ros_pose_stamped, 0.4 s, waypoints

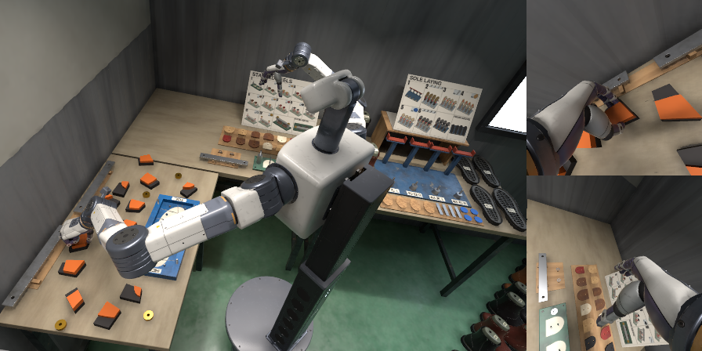R 538 -317 377, 0 0 -100, 100 0 0, 96, tips 15 -12 123, 21 106 124, 4 106 125, -13 107 122, -28 104 102. L 531 576 34, 0 0 -100, -67 -74 0, 34, tips 15 -22 124, 23 -71 125, 6 -72 125, -10 -40 61, -21 -39 56. Camera -276 712 1066, 43 -59 -68, -70 -70 16
right_pose: {position: {x: 0.5384, y: -0.3173, z: 0.3771}, orientation: {x: -0.707, y: -0.707, z: 0.000, w: 0.000}}
right_gripper: {position: 0.0960}
right_thumb: {thumb_x: 0.0149, thumb_y: -0.0119, thumb_z: 0.1231}
right_index: {index_x: 0.0211, index_y: 0.1056, index_z: 0.1242}
right_middle: {middle_x: 0.0039, middle_y: 0.1062, middle_z: 0.1253}
right_ring: {ring_x: -0.0126, ring_y: 0.1067, ring_z: 0.1216}
right_little: {little_x: -0.0281, little_y: 0.1044, little_z: 0.1022}
left_pose: {position: {x: 0.5313, y: 0.5764, z: 0.0338}, orientation: {x: 0.933, y: -0.361, z: 0.002, w: 0.001}}
left_gripper: {position: 0.0345}
left_thumb: {thumb_x: 0.0153, thumb_y: -0.0222, thumb_z: 0.1241}
left_index: {index_x: 0.0235, index_y: -0.0714, index_z: 0.1250}
left_middle: {middle_x: 0.0060, middle_y: -0.0718, middle_z: 0.1250}
left_ring: {ring_x: -0.0099, ring_y: -0.0404, ring_z: 0.0613}
left_little: {little_x: -0.0207, little_y: -0.0394, little_z: 0.0556}

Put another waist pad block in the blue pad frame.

right_pose: {position: {x: 0.5380, y: -0.3172, z: 0.3764}, orientation: {x: -0.708, y: -0.706, z: 0.000, w: 0.000}}
left_pose: {position: {x: 0.5313, y: 0.5764, z: 0.0378}, orientation: {x: 0.933, y: -0.360, z: 0.002, w: 0.000}}
left_gripper: {position: 0.0200}
left_thumb: {thumb_x: 0.0162, thumb_y: -0.0388, thumb_z: 0.1202}
left_index: {index_x: 0.0226, index_y: -0.0626, index_z: 0.1231}
left_middle: {middle_x: 0.0056, middle_y: -0.0632, middle_z: 0.1227}
left_ring: {ring_x: -0.0099, ring_y: -0.0414, ring_z: 0.0575}
left_little: {little_x: -0.0208, little_y: -0.0395, little_z: 0.0529}
